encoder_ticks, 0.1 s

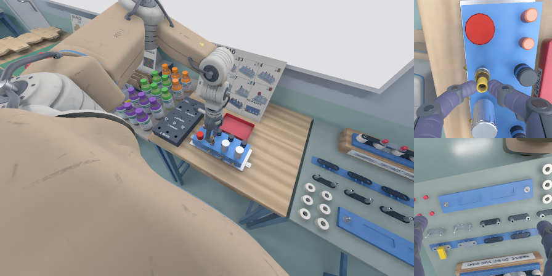R joints 132 3 137 76 52 52 102, 452 -432 275, 0 0 -100, 0 100 0, 126, tips 0 -74 146, 0 74 147. L joints 99 40 -118 113 -67 -3 -6, 343 283 65, 0 0 -100, 97 23 0, 9, tips 0 12 146, 0 -13 147. Torso joints 606. Base. Head 44 55. Camera 69 50 574, 41 40 -82, 70 -72 0
3555,2079,3603,2909,2640,2639,3204,126,0,-74,146,0,74,147,3171,2504,709,3339,1285,2013,1983,9,0,12,146,0,-13,147,606,0,0,2048,2549,2675

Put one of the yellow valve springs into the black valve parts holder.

3555,2079,3603,2909,2640,2639,3204,126,0,-74,146,0,74,147,3171,2504,709,3339,1285,2013,1983,0,0,8,145,0,-8,145,606,0,0,2048,2549,2675
